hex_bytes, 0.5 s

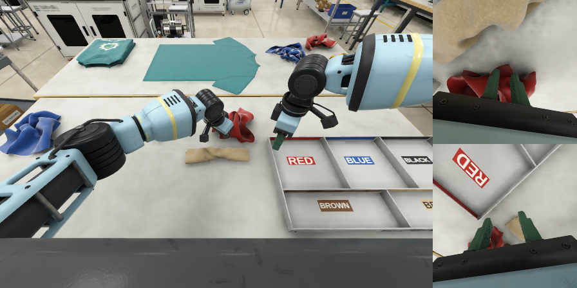R 193 400 330, 0 100 1, -49 0 -87, 50. L 28 520 461, 25 93 27, -74 0 67, 21. Base. Head 0 52. Camera 1361, 0 79 62, 100 0 0

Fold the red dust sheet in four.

8008008008008008008C97FF7FE833800800800CE6800800800800800
